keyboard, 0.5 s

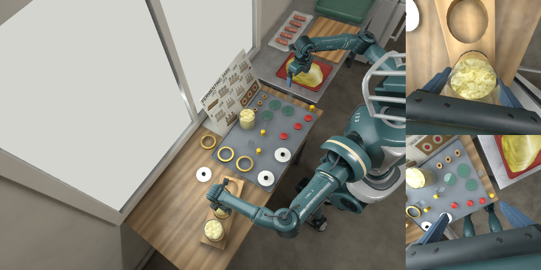R 287 1088 881, 0 100 0, 79 0 61, 110. L -127 1294 326, 0 100 0, 76 0 -64, 91. Base. Camera 1400, -14 87 48, 99 16 0

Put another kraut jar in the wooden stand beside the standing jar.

L> a1 f3 z15
